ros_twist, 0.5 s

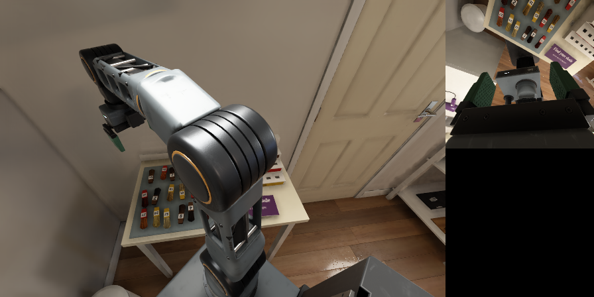R 431 -22 457, 0 0 -100, 0 -100 0, 94. Base. Head -48 44. Camera -5 106 783, 48 -53 -70, -74 -67 0

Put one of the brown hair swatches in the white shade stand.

twist: {linear: {x: 0.104, y: -0.012, z: -0.119}, angular: {x: 0.07, y: 0.21, z: 0.87}}
gripper: {position: 0.054}
cmd_vel: {linear: {x: 0.000, y: 0.000}, angular: {z: 0.000}}
head: {pan: 0.00, tilt: 0.00}
